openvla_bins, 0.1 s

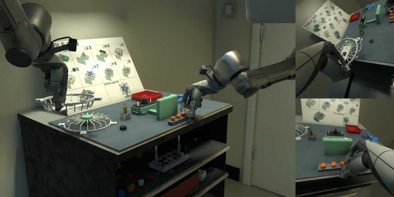R 129 58 1058, -37 92 12, -34 -25 91, 0, tips 18 42 122, 19 66 124, 7 49 68, -11 47 61. L -233 13 829, 1 97 25, 1 25 -97, 8, tips 16 -33 134, 17 -65 135, 7 -48 67, -11 -47 60. Camera 346, -2 -97 -25

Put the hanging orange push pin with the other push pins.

128 128 128 128 128 128 0 128 127 128 128 129 128 128 128 128 128 128 128 128 128 128 128 128 128 0 128 128 128 128 128 128 128 128 128 128 128 128
